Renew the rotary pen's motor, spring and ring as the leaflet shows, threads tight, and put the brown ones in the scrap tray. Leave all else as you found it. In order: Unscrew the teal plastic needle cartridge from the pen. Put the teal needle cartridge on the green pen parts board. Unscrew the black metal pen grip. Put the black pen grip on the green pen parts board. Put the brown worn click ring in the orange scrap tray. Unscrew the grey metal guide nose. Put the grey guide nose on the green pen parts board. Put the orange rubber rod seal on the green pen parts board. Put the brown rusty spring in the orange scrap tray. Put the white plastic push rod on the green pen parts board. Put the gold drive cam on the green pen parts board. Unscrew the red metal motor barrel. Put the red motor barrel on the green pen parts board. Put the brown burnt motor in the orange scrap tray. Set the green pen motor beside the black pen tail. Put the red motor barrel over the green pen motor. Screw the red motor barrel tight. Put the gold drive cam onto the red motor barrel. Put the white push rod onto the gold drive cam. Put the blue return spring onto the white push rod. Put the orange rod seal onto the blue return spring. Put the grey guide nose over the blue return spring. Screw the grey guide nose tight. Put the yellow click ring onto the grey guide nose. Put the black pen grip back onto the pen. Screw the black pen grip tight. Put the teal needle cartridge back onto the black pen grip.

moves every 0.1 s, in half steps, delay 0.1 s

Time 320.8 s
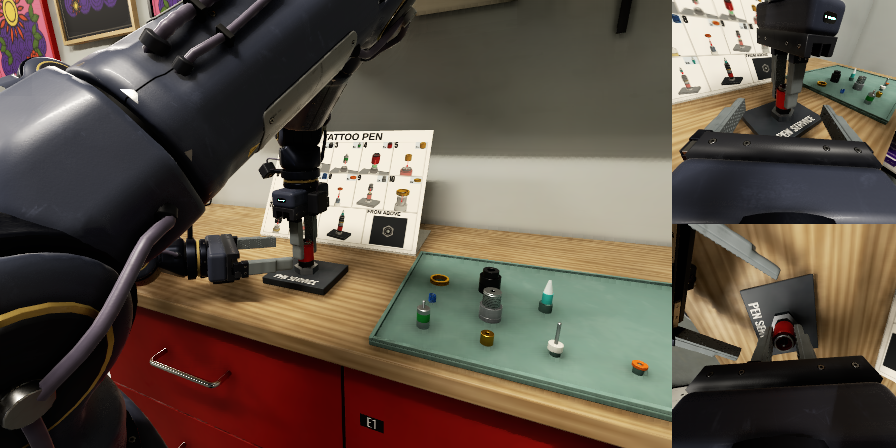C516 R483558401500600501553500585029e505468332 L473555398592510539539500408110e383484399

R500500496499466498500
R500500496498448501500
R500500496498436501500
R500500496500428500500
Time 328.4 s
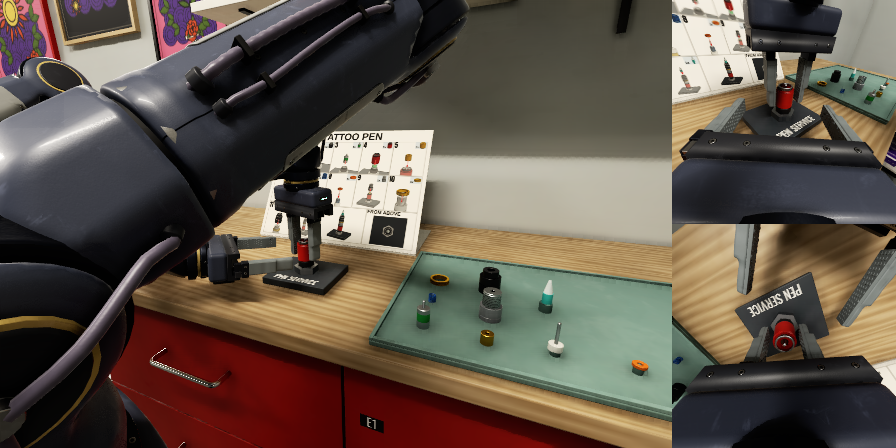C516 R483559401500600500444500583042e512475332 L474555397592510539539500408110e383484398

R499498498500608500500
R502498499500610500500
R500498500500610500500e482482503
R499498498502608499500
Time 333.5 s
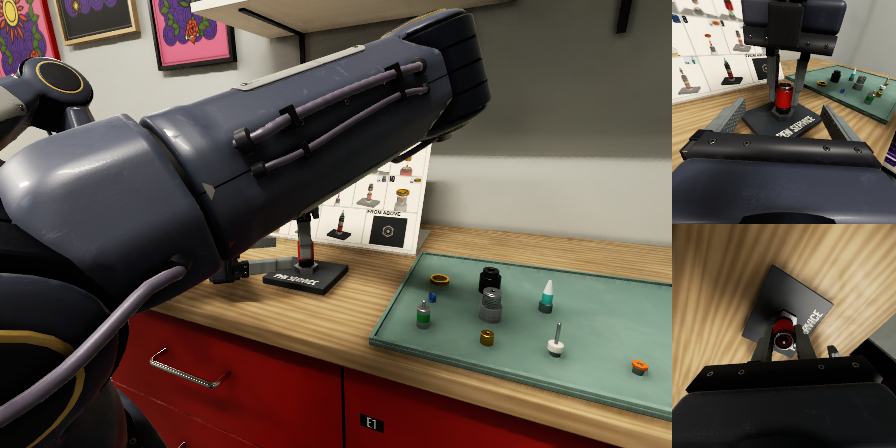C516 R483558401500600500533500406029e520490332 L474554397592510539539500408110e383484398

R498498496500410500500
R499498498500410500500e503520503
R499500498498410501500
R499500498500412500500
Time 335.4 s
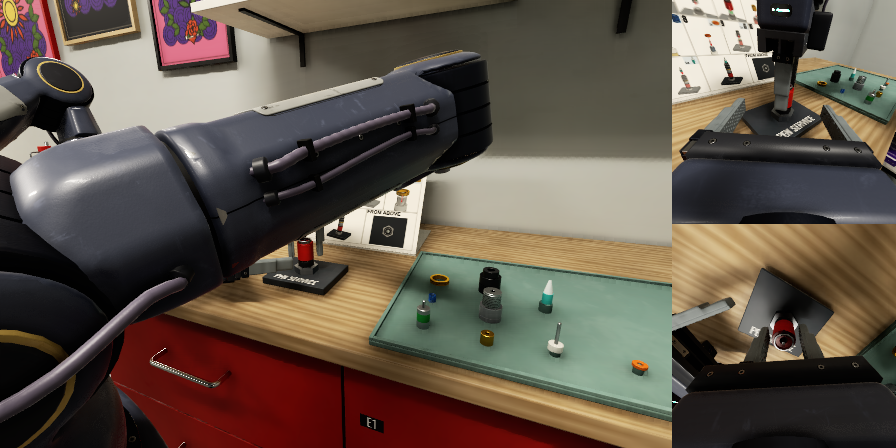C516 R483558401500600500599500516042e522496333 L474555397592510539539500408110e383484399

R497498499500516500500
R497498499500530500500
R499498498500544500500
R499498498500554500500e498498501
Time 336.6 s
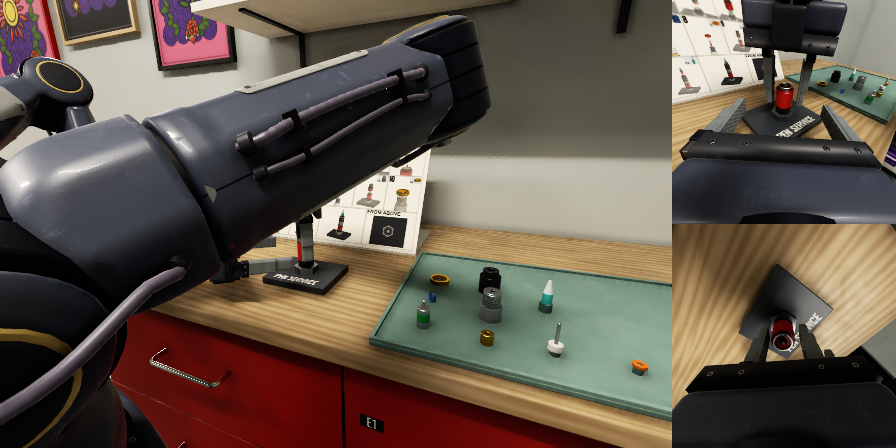C516 R483559401500600500506500400042e520489332 L474555397592510539539500408110e383484398

R499498498500608500500e492486501
R499500498500608500500
R499498498500610500500e492486501
R497496499500608500500
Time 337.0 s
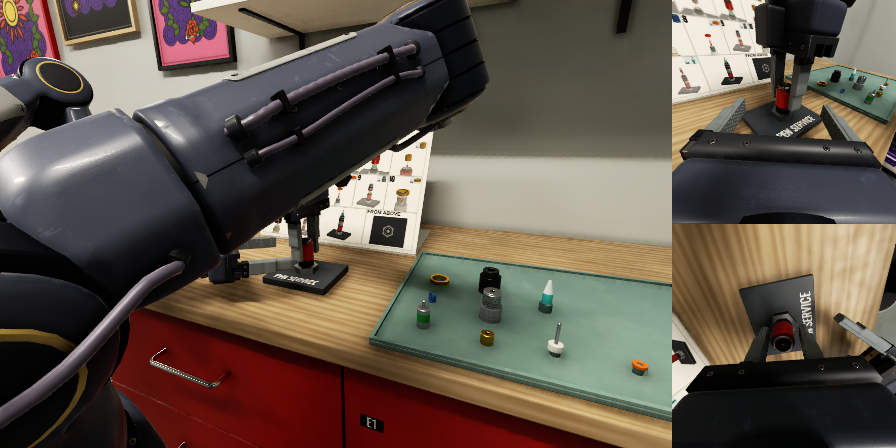C516 R483558401500600500432500426042e518485332 L474555397592510539539500408110e383484398

R499498498500606500500
R499498498500608500500e490484502
R497498499500608500500
R499500498500610500500
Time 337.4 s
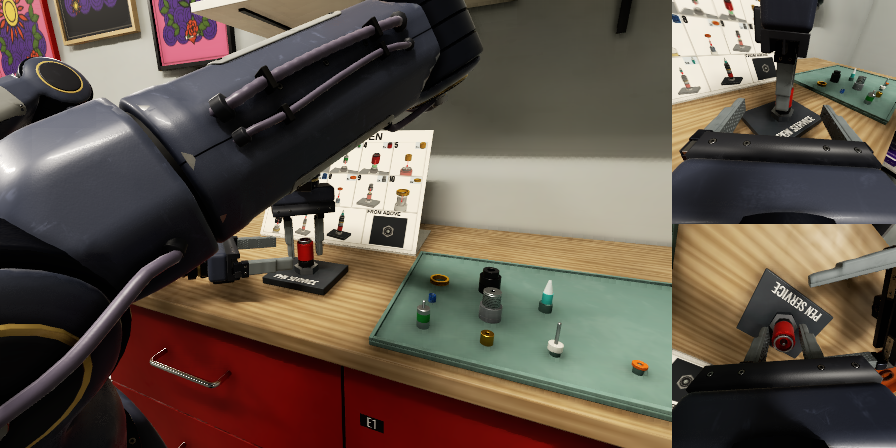C516 R483559401500600500400500497042e516481332 L474555397592510539539500408110e383484398

R499498498500608500500e488482503
R499498498500608500500
R499498498500608500500e488484503
R497498499500608500500
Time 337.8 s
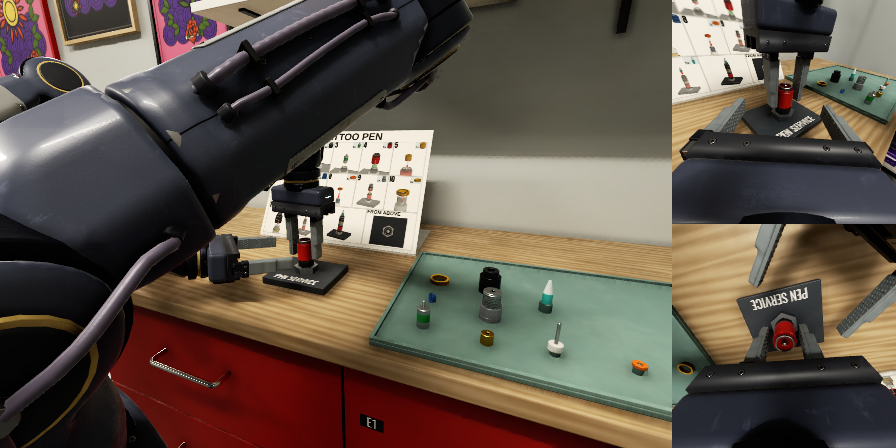C516 R483558401500600500429500570042e513476332 L474555397592510539539500408110e383484399

R499498498500606500500
R499498498500606500500e486484502
R499498498500608500500
R497500499502608499500
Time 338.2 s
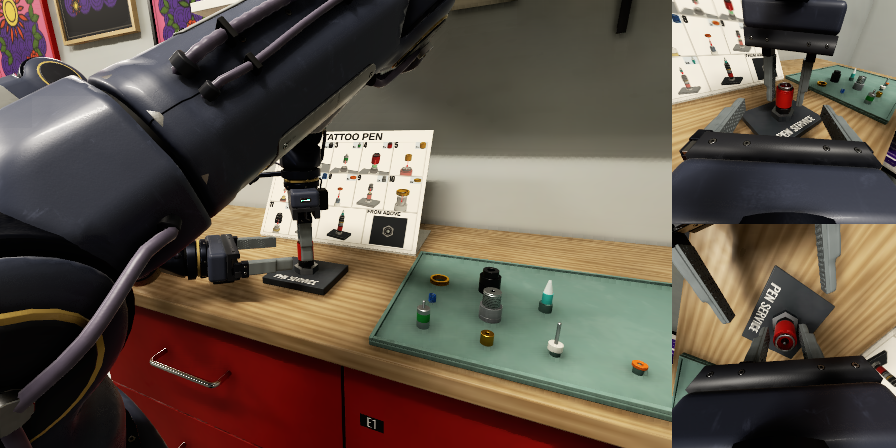C516 R483559401500600499501501600042e509472332 L474555397592510539539500408110e383484399

R499498498502608499500e483482501
R499496498500606500500
R499498498500588500500
R499498498500562500500
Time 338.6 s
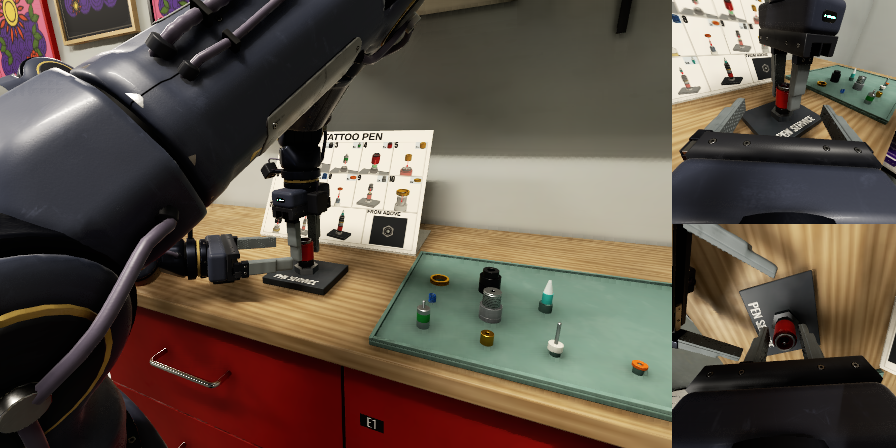C516 R483558401500600500567500574042e505468333 L474555397592510539539500408110e383484399

R499498498500534500500
R499498498
hold
R499498498500500500460
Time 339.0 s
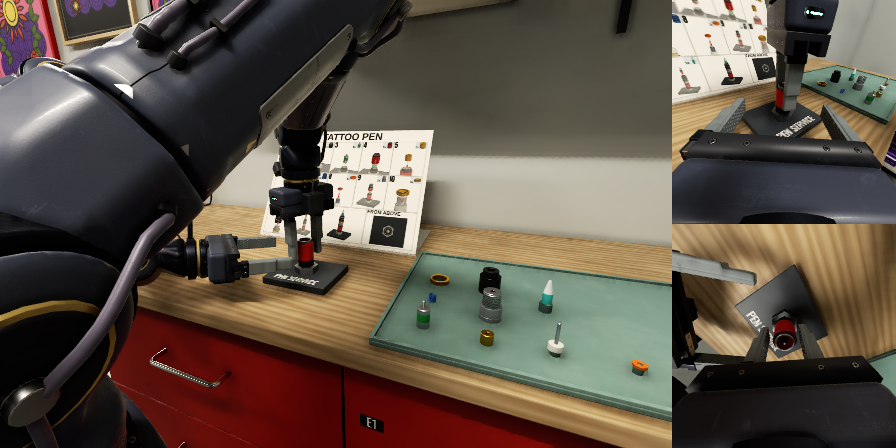C516 R483558401500600500578500563042e504467333 L474555397592510539539500408110e383484399

R499498498500500500460
R499500498500500500460
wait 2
R499498498500500500471
hold
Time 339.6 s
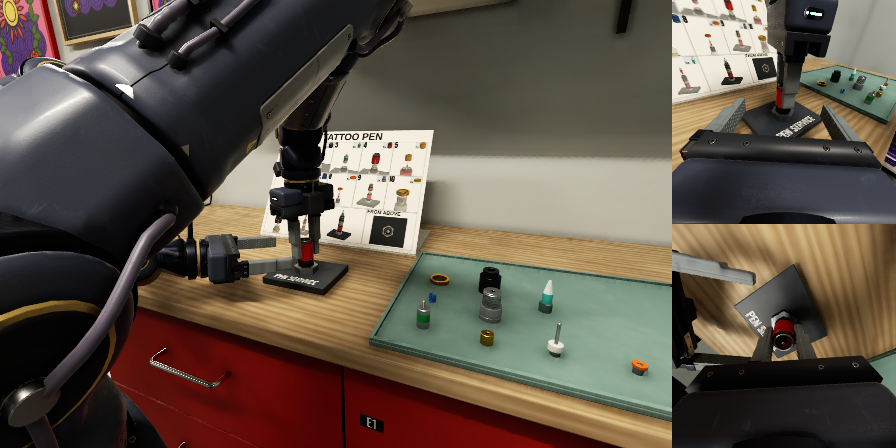C516 R483558401500600500578500563029e504467333 L474555397592510539539500408110e383484399

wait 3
R498496496500484500500e509508501
R498496496500468500500
R498496496500460500500
R497496499500454500500
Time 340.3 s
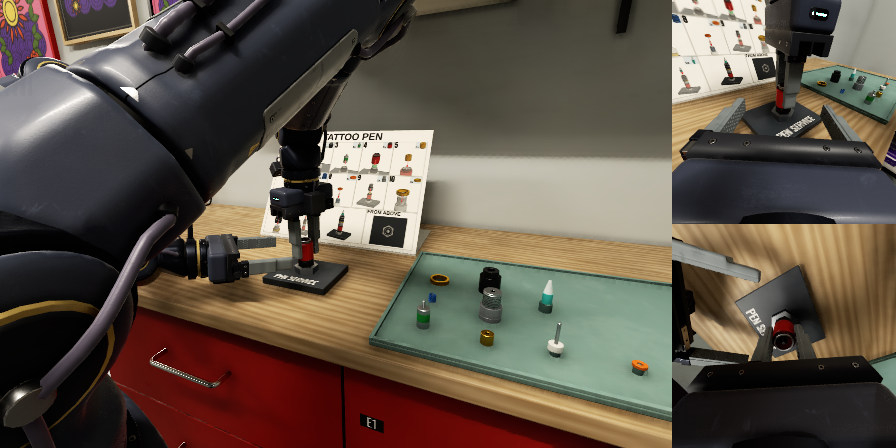C516 R483558401500600500568500574029e506468332 L474555398592510539539500408110e383484399

R497496499500436500500
R497496499498420501500e518522501
R497498497500412500500
R497498497501410502500
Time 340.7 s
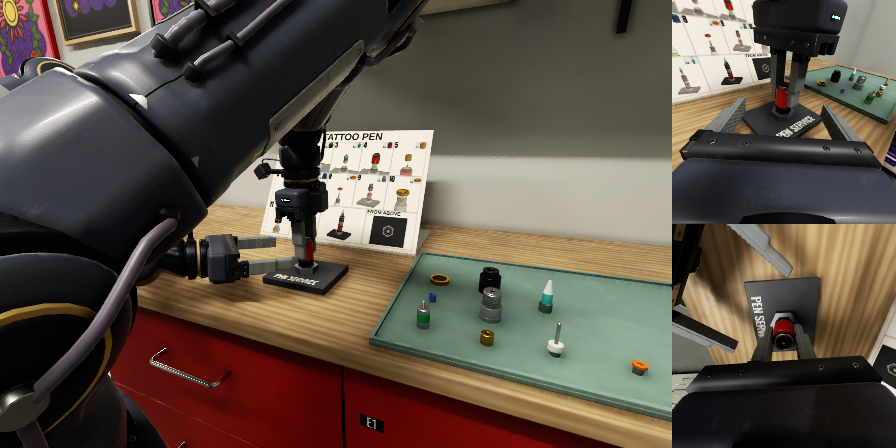C516 R484558401501600500524500597029e509471332 L474555397592510539539500408110e383484399

R497498497499410503500
R497498497498410501500e517526504
R497498497498412501500
R498498494498412501500
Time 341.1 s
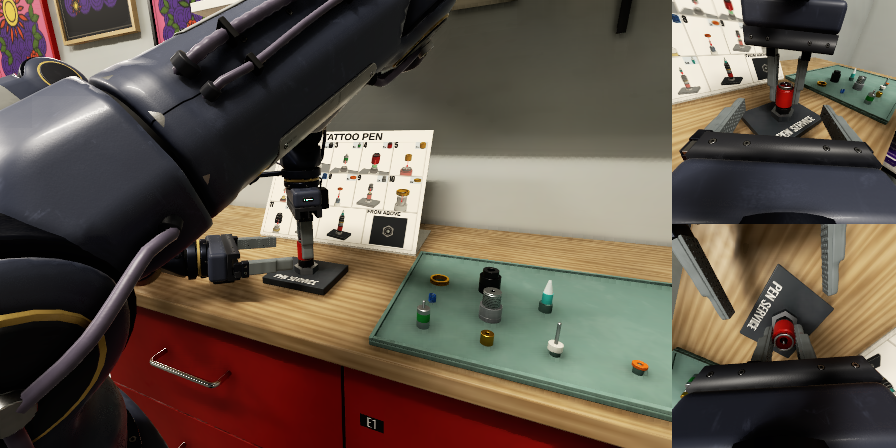C516 R484558401501600500460500592029e512475332 L474555398592510539539500408110e383484399

R496498495498408501500e516522502
R496500495498410501500
R496500495498410501500
R496500495498410501500e512524502
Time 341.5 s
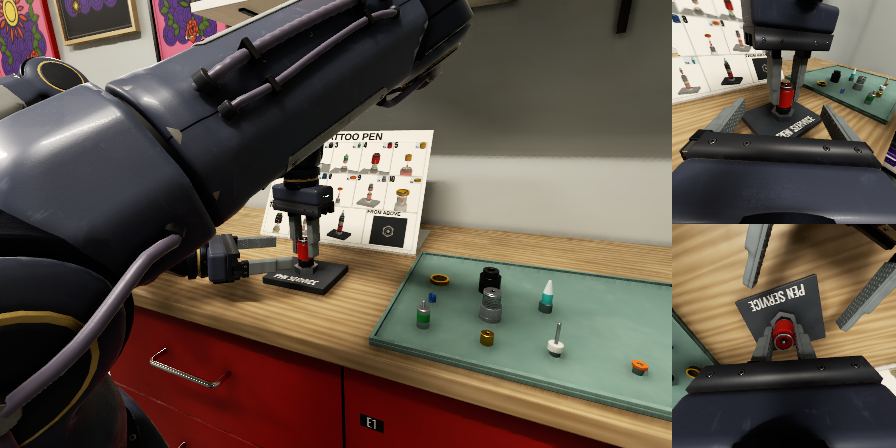C516 R484558401500600501412500547029e514478332 L474555397592510539539500408110e383484399

R496498495498410501500
R498498494498410501500
R498498494498412501500e510522502
R498498494498410501500
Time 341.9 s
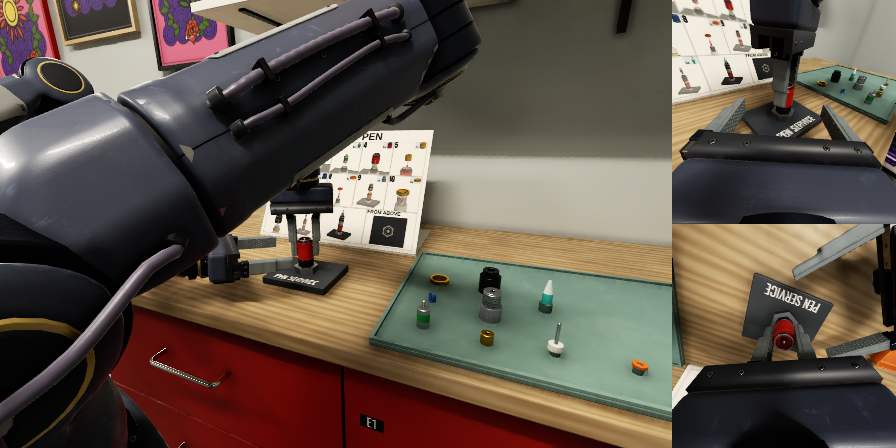C516 R483558401500600501402500483029e517482332 L474555398592510539539500408110e383484399

R498500494498412501500
R498500494497410499500e507522506
R498500494497412499500
R500500494498410501500
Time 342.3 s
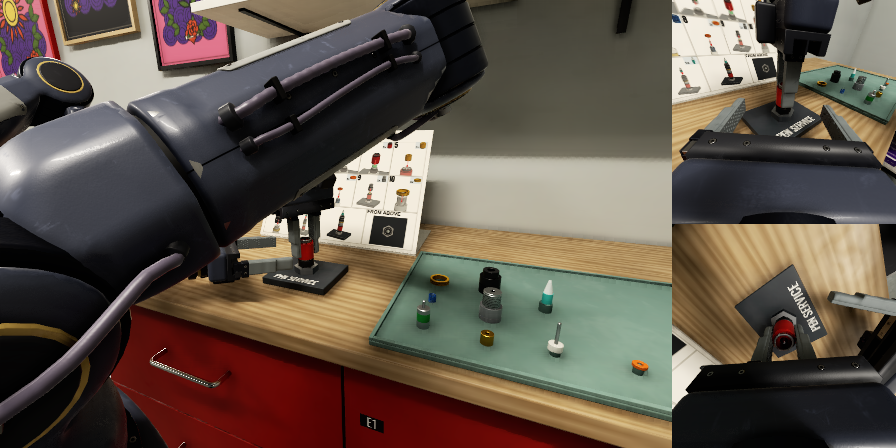C516 R483558401501600501433501426029e518486332 L474555397592510539539500408110e383484398

R500500494498410501500e508520503
R500498494497412499500
R500500494497410499500
R500500496497412499500e504520505
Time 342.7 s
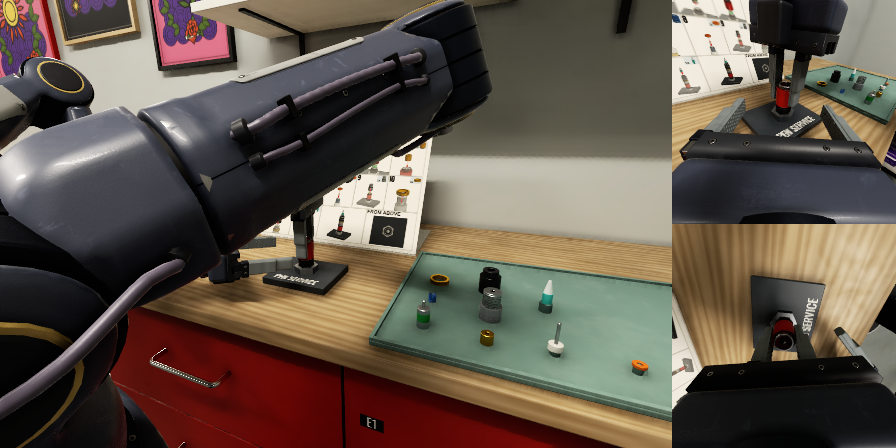C516 R483558401500600501492501400029e520488332 L474555398592510539539500408110e383484399

R500500496497410499500
R500500496498410501500
R500500496500412500500e503518503
R500500496499412498500
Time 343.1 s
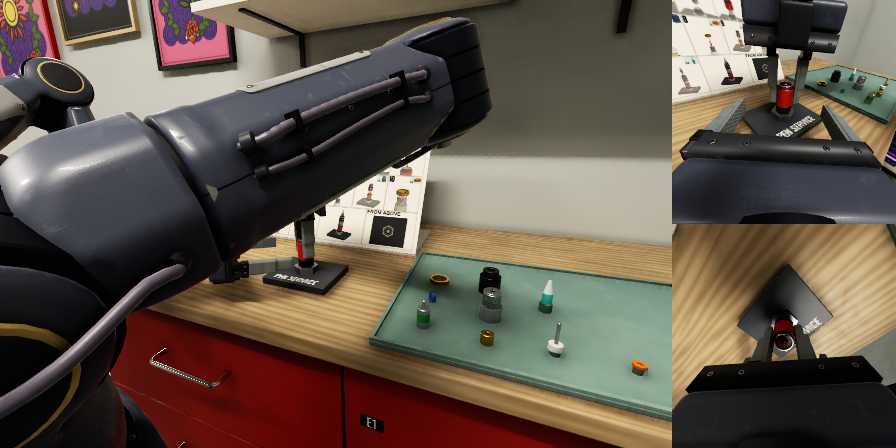C516 R483558401499600500555501417029e521492332 L474555398592510539539500408110e383484399

R500500496499410498500e502518506
R500498496497410499500
R501498497498410501500
R501498497500416500500e502516504
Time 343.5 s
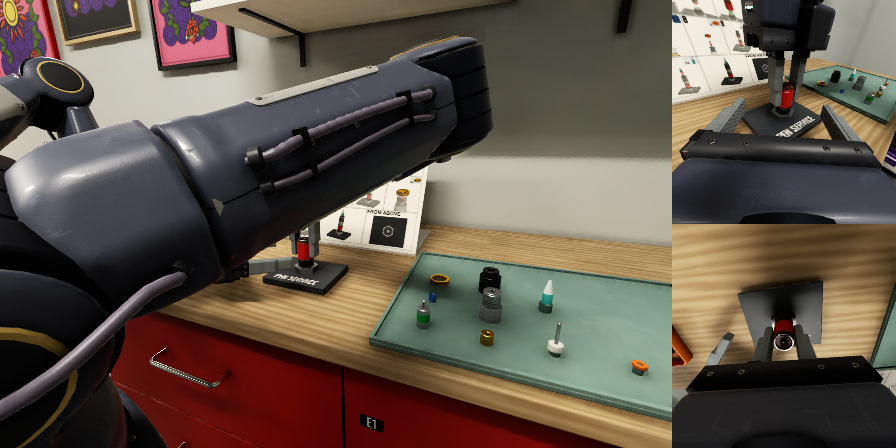C516 R483558401500600500595500468029e521494333 L474555397592510539539500408110e383484399

R500498496500428500500
R499498498499448498500
R499498498499472498500
hold
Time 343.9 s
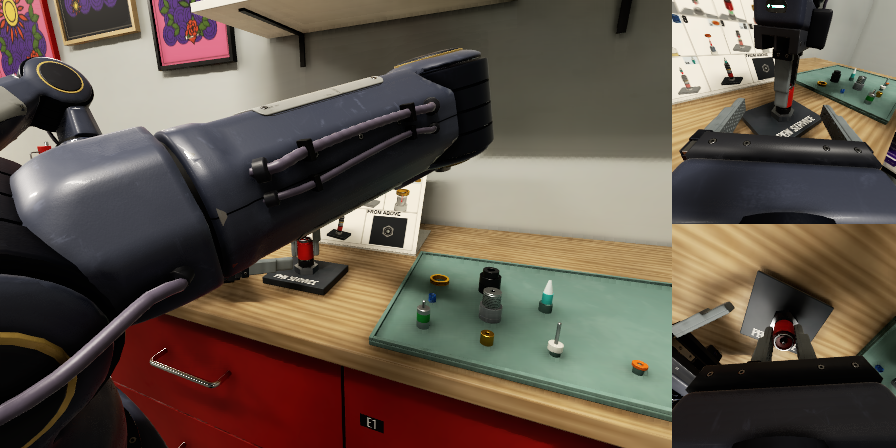C516 R483558401500600500599500514029e522496333 L474555397592510539539500408110e383484398

hold
R499498498500500500514
R499498498500500500513
hold
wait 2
